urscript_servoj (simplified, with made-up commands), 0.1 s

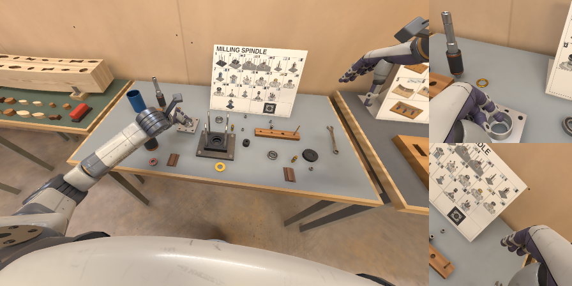R joints 67 57 -31 101 68 -96 19, 570 -346 293, 0 0 -100, 99 17 0, 96, tips 15 -12 123, 21 106 124, 4 106 125, -13 107 122, -28 104 102. L joints 29 43 -36 118 20 -71 97, 589 188 82, 37 -51 -78, -81 -58 0, 25, tips 15 -19 124, 15 -74 125, 6 -43 74, -10 -40 66, -22 -39 60. Torso joints 605. Camera 124 10 549, 61 8 -79, 13 -99 0
right: servoj([1.1653, 0.9887, -0.5444, 1.7589, 1.1853, -1.6716, 0.3301])
right: rq_move(0)
right: set_thumb([0.015, -0.012, 0.123])
right: set_index([0.021, 0.106, 0.124])
right: set_middle([0.004, 0.106, 0.125])
right: set_ring([-0.013, 0.107, 0.122])
right: set_little([-0.028, 0.104, 0.102])
left: servoj([0.5019, 0.7576, -0.6232, 2.0548, 0.3451, -1.2312, 1.6847])
left: rq_move(189)
left: set_thumb([0.015, -0.019, 0.124])
left: set_index([0.015, -0.074, 0.125])
left: set_middle([0.006, -0.043, 0.074])
left: set_ring([-0.010, -0.040, 0.066])
left: set_little([-0.022, -0.039, 0.060])
set_torso([0.605])

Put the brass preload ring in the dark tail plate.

left: servoj([0.5334, 0.6886, -0.6224, 1.9995, 0.2345, -1.3542, 1.7643])
left: rq_move(185)
left: set_thumb([0.015, -0.018, 0.124])
left: set_index([0.015, -0.076, 0.126])
left: set_middle([0.006, -0.044, 0.074])
left: set_little([-0.021, -0.039, 0.060])
